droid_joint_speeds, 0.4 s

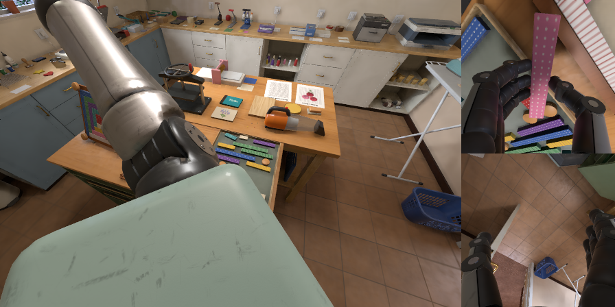R joints -3 135 20 123 -72 44 50, 390 -358 443, 0 0 -100, 0 100 0, 126, tips 0 -75 145, 23 74 147, 0 74 147, -23 74 147. L joints 32 119 -101 120 -23 7 -1, 98 532 74, 1 -18 -98, -6 98 -18, 21, tips 0 23 145, 23 -16 147, 0 -16 147, -23 -16 146. Torso joints 867. Base. Head 64 52. Camera 84 68 728, 27 55 -79, 90 -44 0

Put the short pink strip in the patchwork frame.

[0.00, 0.00, 0.00, 0.00, 0.00, 0.00, 0.00, 0.00, 0.000, 0.000, 0.000, 0.000, 0.000, 0.000, 0.000, 0.000, 0.000, 0.000, 0.000, 0.000, 0.28, 0.04, -0.51, -0.53, 0.35, 0.56, 0.64, 0.95, 0.000, 0.000, 0.000, 0.000, 0.000, 0.000, 0.000, 0.000, 0.000, 0.000, 0.000, 0.000, 0.000, 0.000, 0.000, 0.000, 0.00, 0.00]
